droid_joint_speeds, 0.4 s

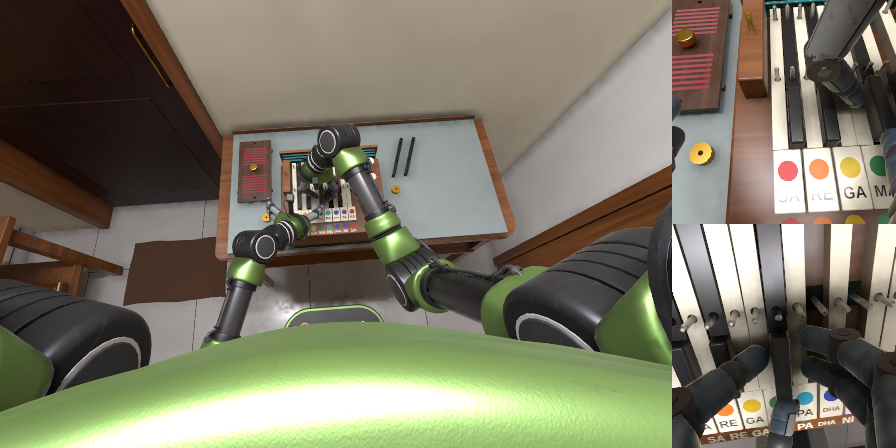R joints -23 12 91 33 -91 118, 490 8 136, -6 -9 -99, 1 -100 9, 20, tips 0 -19 145, 12 18 146, -12 18 147. L joints -17 -25 118 38 -49 66, 452 84 148, 76 -1 -65, -10 -99 -11, 126, tips 0 75 146, 12 -74 146, -12 -74 146. Torso joints 718. Base. Camera 87 -4 918, 36 -3 -93, -8 -100 0

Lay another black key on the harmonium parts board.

[-0.01, 0.00, 0.00, 0.00, 0.00, 0.01, 0.91, 0.000, 0.003, 0.001, 0.000, -0.013, 0.000, 0.000, -0.020, -0.001, 0.00, 0.00, 0.00, 0.00, 0.00, 0.00, 0.00, 0.000, 0.000, 0.000, 0.000, 0.000, 0.000, 0.000, 0.000, 0.000, 0.000, 0.000, 0.000, 0.000]
